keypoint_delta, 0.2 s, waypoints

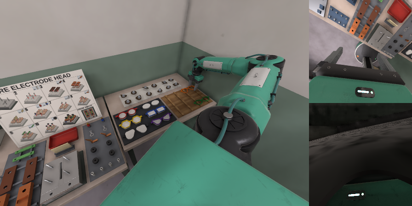R 305 560 729, 1 100 -1, 48 -1 -88, 51. L -485 291 6, 0 100 0, 65 0 76, 110. Base. Head -49 45. Camera 582, 0 71 70, 100 0 0

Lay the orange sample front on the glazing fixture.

R500500500505499492495499509 L500500500500500500500500500 B500500500
